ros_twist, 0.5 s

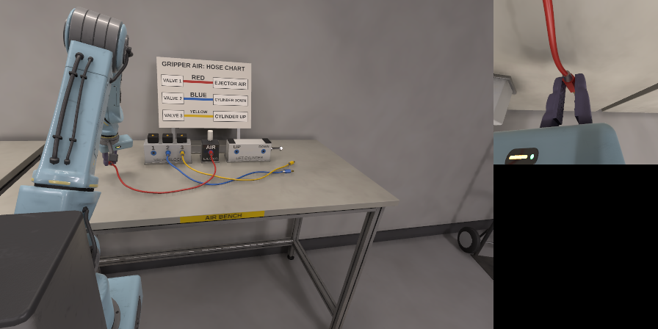R 587 33 66, 22 16 -96, -55 84 1, 14. Base. Camera -322 -207 472, 88 -25 -42, -23 -97 8

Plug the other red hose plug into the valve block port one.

twist: {linear: {x: 0.070, y: -0.202, z: -0.012}, angular: {x: 0.01, y: 0.01, z: -0.99}}
gripper: {position: 0.000}
cmd_vel: {linear: {x: 0.000, y: 0.000}, angular: {z: 0.000}}
